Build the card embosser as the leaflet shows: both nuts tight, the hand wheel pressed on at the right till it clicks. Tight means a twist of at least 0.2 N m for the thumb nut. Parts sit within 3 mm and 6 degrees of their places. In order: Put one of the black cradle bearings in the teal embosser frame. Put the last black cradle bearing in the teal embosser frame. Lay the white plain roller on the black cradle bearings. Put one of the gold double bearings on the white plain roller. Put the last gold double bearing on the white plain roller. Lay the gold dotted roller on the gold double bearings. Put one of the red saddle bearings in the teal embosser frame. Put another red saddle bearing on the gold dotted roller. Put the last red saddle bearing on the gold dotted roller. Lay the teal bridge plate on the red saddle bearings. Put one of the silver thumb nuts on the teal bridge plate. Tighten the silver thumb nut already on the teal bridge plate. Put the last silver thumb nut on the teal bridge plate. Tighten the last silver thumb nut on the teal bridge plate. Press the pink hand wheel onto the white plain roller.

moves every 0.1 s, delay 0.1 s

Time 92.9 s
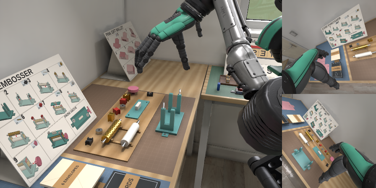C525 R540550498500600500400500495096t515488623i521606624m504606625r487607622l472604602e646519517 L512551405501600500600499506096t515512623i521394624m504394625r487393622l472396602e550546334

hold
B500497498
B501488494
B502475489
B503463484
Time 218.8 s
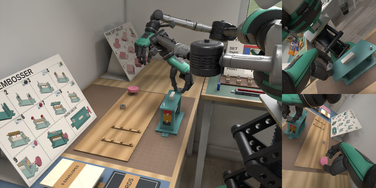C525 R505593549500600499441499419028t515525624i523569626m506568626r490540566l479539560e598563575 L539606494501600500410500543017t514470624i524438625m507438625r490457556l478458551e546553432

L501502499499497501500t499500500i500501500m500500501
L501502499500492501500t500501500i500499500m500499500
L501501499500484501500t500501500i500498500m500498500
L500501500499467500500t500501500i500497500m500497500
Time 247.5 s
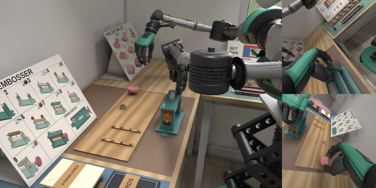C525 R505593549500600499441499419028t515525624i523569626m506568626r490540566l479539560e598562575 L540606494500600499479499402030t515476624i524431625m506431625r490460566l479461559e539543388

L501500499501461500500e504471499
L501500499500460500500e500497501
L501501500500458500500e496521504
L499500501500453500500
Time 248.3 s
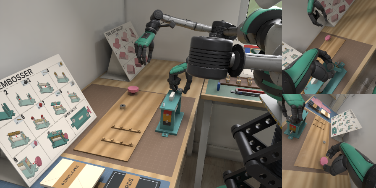C525 R505593549500600499441499419028t515525624i523569626m506568626r490540566l479539560e598563575 L540606494501600501587500451030t515475624i524431625m506431626r490460566l479461559e538542402

L500500500499441500500
L500500500499441500500
L501500500498442500500
L502500499498458500500
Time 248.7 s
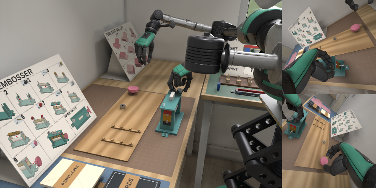C525 R505593549500600499441499419028t515525624i523569626m506568626r490540566l479539560e598563575 L539606494500600502596500529030t515475624i524431625m506431626r490460566l479461559e542549421

L502500499498479499500
L501500499
hold
hold
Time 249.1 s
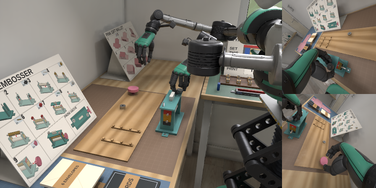C525 R505593549500600499441499419028t515525624i523569626m506568626r490540566l479539560e598563575 L539606494500600500584500555030t515475624i524431625m506431626r490460566l479461559e543551426

hold
Lm500502499
Lt500496500i500504500m500506499
hold
Lt500496500m500504500
Lt500496500i500504500m500501500
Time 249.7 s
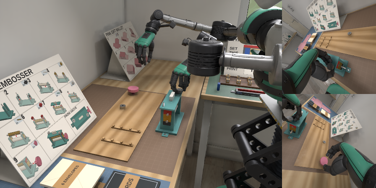C525 R505593549500600499441499419028t515525624i523569626m506568626r490540566l479539560e598563575 L539606494500600500584500554023t515473624i524434625m506435625r490460566l479461559e543551426

Lt500501500i500504500m500499500
Lt500499500i499500500m500501500
Lt501491498i499503499m500505499r500500498l500500499
L500500500500501500500t501486496i499505498m500507498r500500497l500500497
L500500500501515500500t501490498i499504499m500504499
L500500500501535500500t501489497i499505499m500505498r500500497
L500500499500549500500t501488496i499506498m500506497r500500497l501499498
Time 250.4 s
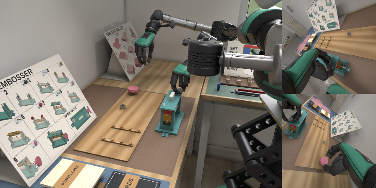C525 R505593549500600499441499419028t515525624i523569626m506568626r490540566l479539560e598563575 L539606494501600500587500549019t515470624i524436625m506436625r490460563l479461557e543551424

L500500499500554500500t500487496i499507498m500507497l501499498
L500500500500555500500t500485495i499508498m500507497r500500497l501499498e491499450
L500499500501554500500t500482495i499508498m500508497l500500498
L500499500501554500500t500481494r500499497l500500498
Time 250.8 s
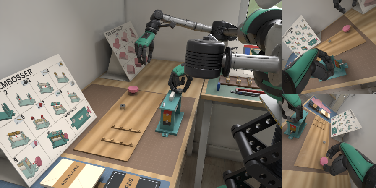C525 R505593549500600499441499419028t515525624i523569626m506568626r490540566l479539560e598563575 L539606494500600499595499470018t516470624i523436625m506437625r490460560l480460554e538548403

L501499500501554500500i499508497l500500498e501497455
L501499500500553500500t500480493i499510497m500510496r500499498
L501499500500551499500l500499499
L500500500501549499500t500481494r499499499
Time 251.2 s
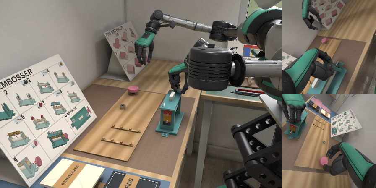C525 R505593549500600499441499419028t515525624i523569626m506568626r490540566l479539560e598563575 L540606494500600499558499419018t515469624i524436625m506437625r490459558l479460552e538547390

L500499500501547499500
L501499500501546500500i498509497r499499499l499499499
L501500500501547500500
L501500500500548500500
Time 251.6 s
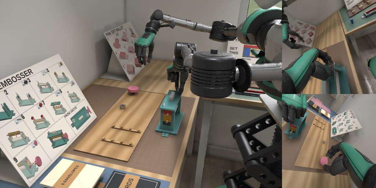C525 R505593549500600499441499419028t515525624i523569626m506568626r490540566l479539560e598563575 L540606494500600499488499401017t515470624i524437625m506437625r490458557l478458551e538552387

L501499500500550500500e499518530
L501499501500552500500
L501499501500554500500
L501500501500555500500t502481494m500509497r500499499e504502553
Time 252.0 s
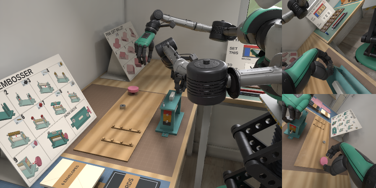C525 R505593549500600499441499419028t515525624i523569626m506568626r490540566l479539560e598562575 L539606494500600499434499425014t515468624i523439624m506439624r489458556l478458551e538557397

L502500500500555500500e506491556
L502499500500555500500
L501499500499555501500t502481493i499507498m500507497l501500500
L501499500499554501500t501482494i499506499e518489552
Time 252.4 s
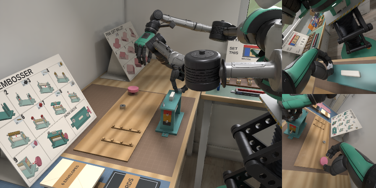C525 R505593549500600499441499419028t515525624i523569626m506568626r490540566l479539560e598563575 L539606494501600501400501500011t516467624i523441624m506442624r489457555l478458551e543556423

L501499500499538501500t501484494m499506498
L501499500499518501500t499485495i499505499m499504499
Lt498488496i499504499m500502499
Lt497492497i500502499m500501499
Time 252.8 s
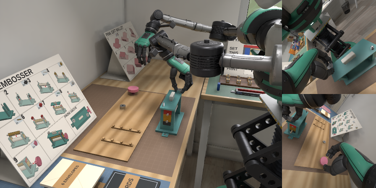C525 R505593549500600499441499419028t515525624i523569626m506568626r490540566l479539560e598563575 L539606494501600501409501542011t517467624i523440625m506442624r489457555l479458551e546554432

Lt497494498i500501499m501500500
Lt498496499i500501500
L501499499499498501500t500499500i499500500m500501500
L500500499499495501500t501500500i500499500m499500500
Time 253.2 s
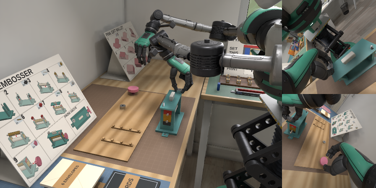C525 R505593549500600499441499419028t515525624i523569626m506568626r490540566l479539560e598563575 L539606494501600500410501543013t517468624i523440625m506441624r489457555l479458551e546554432

L500500499500489501500t501500500i500498500m499499500
L500500499500479501500t500501500i500497500m500497500
L500500499500463501500t500502500i500497501m500497500e486505466
L500500499500450501500t500505499i500495500m500493500r500502502l500501502
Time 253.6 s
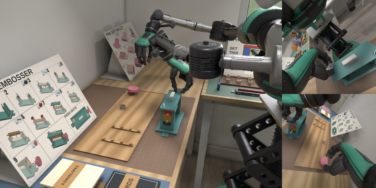C525 R505593549500600499441499419028t515525624i523569626m506568626r490540566l479539560e598563575 L540606494500600500403500523017t517471625i523437625m506440624r489457555l479458551e543555425

L499499499500443500500t499505500i500495501m500493501r500501503l500501503e485505442
L500499499500441500500t499505500r501502507l500502506
L500500499501441500500t499502500r501501508l500502506e493498441
L500500499501441500500t499500500i501499500m501498500r500502506l500502505
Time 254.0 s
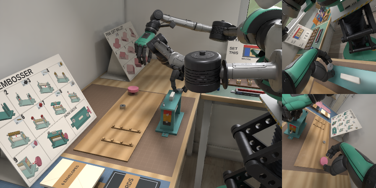C525 R505593549500600499441499419028t515525624i523569626m506568626r490540566l479539560e598563575 L539606494499600499410499457028t516475624i523432626m506433625r490458559l479459554e539556408

L500499499501441500500r500501504l500501503e500482452
L500499500501444500500r500500502e502467463
L501499500502451500500
L501499500501456500500
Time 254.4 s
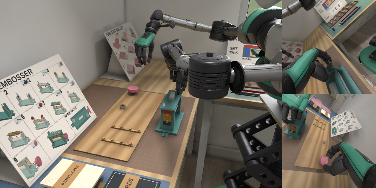C525 R505593549500600499441499419028t515525624i523569626m506568626r490540566l479539560e598562575 L539606494500600499476499403029t515476624i524431626m507431625r490460566l479461559e538545388

L501500500501458500500e502482496
L500500500500457501500e499509500
L500500500500455501500e497531505
L499499500500450501500
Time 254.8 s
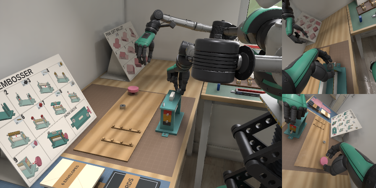C525 R505593549500600499441499419028t515525624i523569626m506568626r490540566l479539560e598563575 L540606494501600499527499404029t515476624i524431626m507431625r490460566l479461559e539542387

L499499501500445501500
L500499501500443501500
L501500501500442501500e501505551
L501500500499441500500e504502554
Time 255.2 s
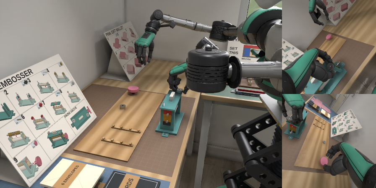C525 R505593549500600499441499419028t515525624i523569626m506568626r490540566l479539560e598563575 L539606494501600501589500455029t515476624i524431626m507431625r490460566l479461559e538551402

L500500500499441500500
L500500499498442500500e512511552
L501500499498445500500e514503547
L501499499498462500500e510495532
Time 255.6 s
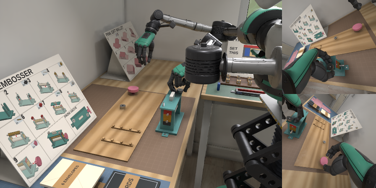C525 R505593549500600499441499419028t515525624i523569626m506568626r490540566l479539560e598563575 L539606494501600502597499524029t515476624i524432626m507431625r490460566l479461559e540553417

L501499500499483501500
L500500499499496500500
hold
hold
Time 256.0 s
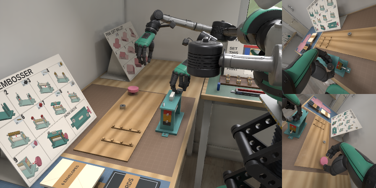C525 R505593549500600499441499419028t515525624i523569626m506568626r490540566l479539560e598563575 L539606494500600501584500555029t515476624i524432626m507431625r490460566l479461559e543552425

Lt500495500i500506500m500505500
hold
Li500506500
Lt500501500i499501500
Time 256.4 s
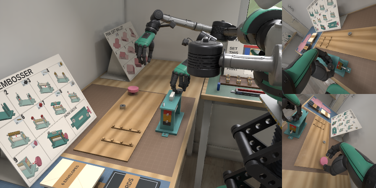C525 R505593549500600499441499419028t515525624i523569626m506568626r490540566l479539560e598563575 L539606494500600500584500555023t515473624i524435626m507434625r490460566l479461559e543552425

Lt500494498i499504498m499502499r500500499
Lt501486496i499507498m499505498r500500497l500499498
Lt502481494i499510497m499508497l501500497
Lr500500497l501499497
L500499500500510500500t501483495i498510497r500500497l501499498
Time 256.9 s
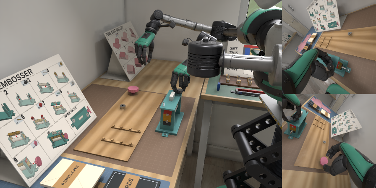C525 R505593549500600499441499419028t515525624i523569626m506568626r490540566l479539560e598563575 L539606494500600500584500555018t515470624i524437625m506437624r490460563l479461557e543552426

L500499500500530500500r500500497l500500498
L500499499500546500500r500500497l500500498e489484465
L500499499501553500500r500500497l500500498
L500499500500554500500e491486453
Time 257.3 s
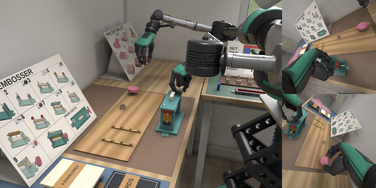C525 R505593549500600499441499419028t515525624i523569626m506568626r490540566l479539560e598563575 L539606494500600500600500504018t515470624i524437625m506437624r490460559l479460554e540547414

L500499500500554500500r500499497l500499498
L501500500500555500500e497493451
L501500500501555499500
L501500500501554499500t500483495r499499499l500499499
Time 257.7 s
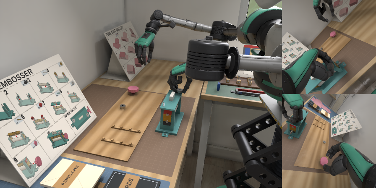C525 R505593549500600499441499419028t515525624i523569626m506568626r490540566l479539560e598563575 L539606494500600499576499435018t516470624i524437626m505437624r490459557l479459552e538544395

L501500500501553499500e503499469
L500500500501551499500e503492481
L500499500501547500500t497486496m501505498r500498499
L500499500501544500500t497484495m501506498l500500499
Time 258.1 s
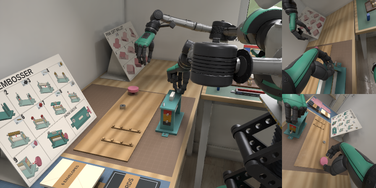C525 R505593549500600499441499419028t515525624i523569626m506568626r490540566l479539560e598563575 L540606494500600499516499401017t517470624i524437625m505437624r490458556l479458551e539543387

L500500500500544500500t496485495e498520506
L500500500500546500500t496490497i499507498m500503499
L500500500500549500500t495489497m500504499e498524524
L501500500500552499500
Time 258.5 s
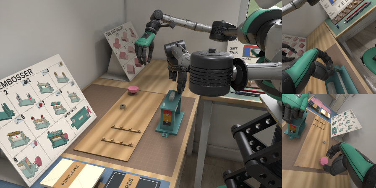C525 R505593549500600499441499419028t515525624i523569626m506568626r490540566l479539560e598563575 L539606494500600499463499407018t517470624i524437625m506437625r490457556l478458551e538549389

L501500500500554499500t495487496i499509497m500505498
L501500500500555500500t495488496i499508497m501504498e503508550
L501500500500555500500t495486495i499509497
L501500500500555501500t495484495m501505498e510495556
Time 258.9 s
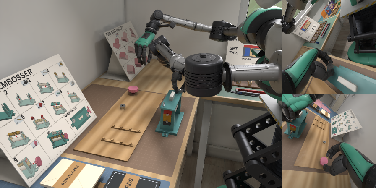C525 R505593549500600499441499419028t515525624i523569626m506568626r490540566l479539560e598563575 L539606494500600500410500456018t517470624i524437625m506438624r490457556l478458551e538556405

L501500499500555500500i498510497
L501499499499556501500
L501499500499546501500t498484495m499506498
L501499500499526501500
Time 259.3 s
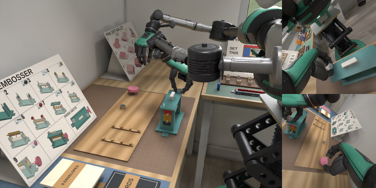C525 R505593549500600499441499419028t515525624i523569626m506568626r490540566l479539560e598563575 L539606494501600501406501535016t515470624i523439625m506439624r490456556l478458551e545554430

L500499499499509501500
L500499499m500503498
Le500495501
Lt495482494
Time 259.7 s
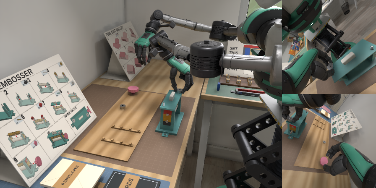C525 R505593549500600499441499419028t515525624i523569626m506568626r490540566l479539560e598563575 L539606494501600500409501542016t516470624i523439625m506440624r490456556l478458551e546554432

hold
Lt495486496i500507498m500503499
L501499499500500501500t498495499i500503500m500501500
L501499500500498501500t500501500i500499500m500499500
L500500500500493501500t500501500
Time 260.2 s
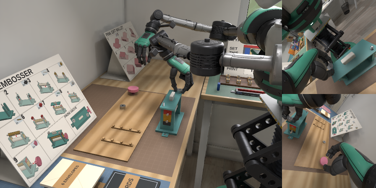C525 R505593549500600499441499419028t515525624i523569626m506568626r490540566l479539560e598563575 L539606494500600500409500541016t516470624i524438625m505440624r490456556l478458551e546553432

L500500500500485501500t500501500i499498500m500498500
L500500499500470500500t499502500i500497500m500497500
L500500499500456500500t499503500i500496500m500496500e485505459
L499500499500447500500
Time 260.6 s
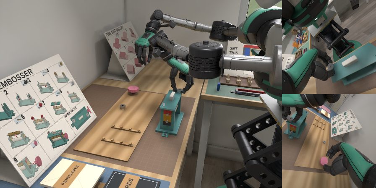C525 R505593549500600499441499419028t515525624i523569626m506568626r490540566l479539560e598563575 L540606494500600500401500513022t516473625i523435625m505437624r490456556l478458551e542555422

L499500499500445500500t501502499e487502443
L500500499501444500500i500499500r500501501l500500501
L500499499501444500500t499500500i500499500m500499501r500502504l500502504
L500499500501444500500e498488450
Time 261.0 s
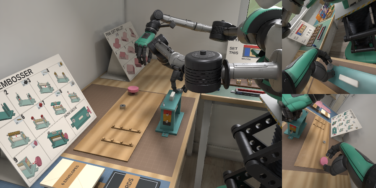C525 R505593549500600499441499419028t515525624i523569626m506568626r490540566l479539560e598563575 L539607494499600499414499450027t516475624i523433625m505435624r490457556l478458551e538555406

L500499500501445500500i500499500m501498501r500501505l500501504
L501499500501450500500r500501505l500501505e502466471
L501499500502456500500m501498500r500501505e504459483
L501499500502463500500r500501504
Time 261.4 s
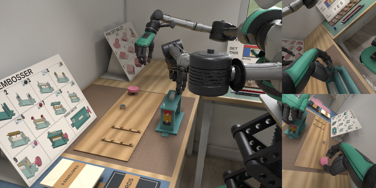C525 R505593549500600499441499419028t515525624i523569626m506568626r490540566l479539560e598563575 L540606494500600499478499402028t515475624i523432625m506433625r490459562l478461557e538543388

L501499500501477500500l500500502
Lr500500502
Lr500500501
hold
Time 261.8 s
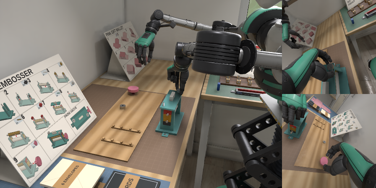C525 R505593549500600499441499419028t515525624i523569626m506568626r490540566l479539560e598563575 L540606494500600500505500400029t515475624i523432625m507432625r490460566l478461559e539537388

Lt500499500i500501500
Lt500495500i500505500m500504501
hold
Lt500495500i500505500m500504500
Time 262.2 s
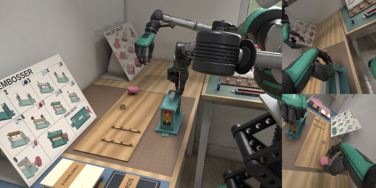C525 R505593549500600499441499419028t515525624i523569626m506568626r490540566l479539560e598563575 L540606494500600500505500400025t515473624i523434625m507433625r490460566l478461560e539537388

Lt500501500i500505500m500506500
Lt500501500i500501500m500506500
Lt500492498i500504499m500503499
Lt502477493i499509497m499508496r500500498l501500498
Lt503467487i498514495m499512493r500500497
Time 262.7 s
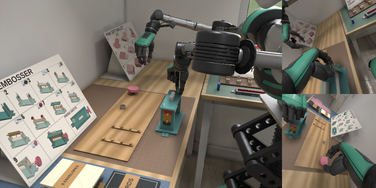C525 R505593549500600499441499419028t515525624i523569626m506568626r490540566l479539560e598563575 L540606495500600500505500400021t515474625i524437626m507437626r490460566l478461560e539537388

Lt502474491i498511496m499511495l501500497
Lt502474491i498512496m499512495r500500497l501500497
Lt502473490i498513495m499513494r500500497
Ll500500498
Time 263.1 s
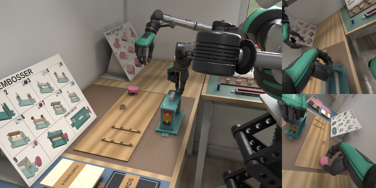C525 R505593549500600499441499419028t515525624i523569626m506568626r490540566l479539560e598563575 L540606494500600500505500400017t516470624i524439625m506437625r490460563l479461557e539537388

Lt502470488i497514495m500515493r500500497l500500498
Lt503467485i497515494m500516492l500500498
Lt503466485r500499497l500499498
Ll500499498
L499499500500505500500t502466485m499517492r500499498
L499499500500512500500
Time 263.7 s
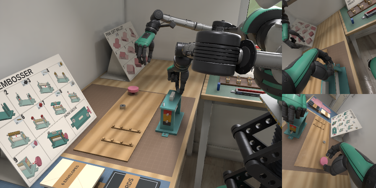C525 R505593549500600499441499419028t515525624i523569626m506568626r490540566l479539560e598563575 L540606494500600500505500400016t516470624i525440625m506437625r490459558l479460553e539537388

L499499500500519500500r500499498l500499499
L499499501500523500500
L500499501500525500500
L500499500501524500500e498517508
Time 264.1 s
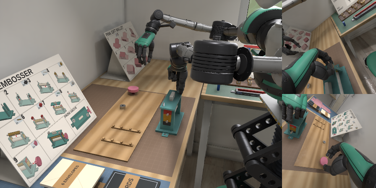C525 R505593549500600499441499419028t515525624i523569626m506568626r490540566l479539560e598563575 L540606494500600499483499401016t519469624i525439625m505438625r490458556l479459551e539543388

L501499500501518500500t498467485i496517493m500514493r499499500l500499500
hold
L502499500500503499500t494467485i496519493
hold
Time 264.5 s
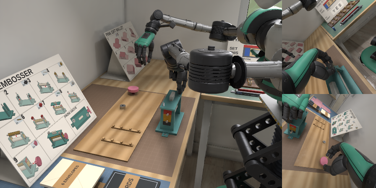C525 R505593549500600499441499419028t515525624i523569626m506568626r490540566l479539560e598563575 L539606494500600500460500408015t521469624i523437625m505440624r490457556l478458551e538548391

hold
L501499500500509500500t493467486i498519493
L502499500500516500500
L502499500500514500500t491468485
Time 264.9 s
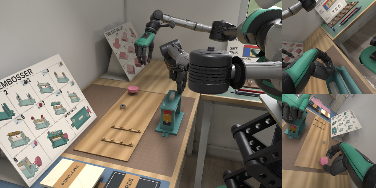C525 R505593549500600499441499419028t515525624i523569626m506568626r490540566l479539560e598563575 L539606494500600500456500410015t521469624i522437625m505440625r489457556l478458551e538549391

hold
hold
Lt490467485
hold
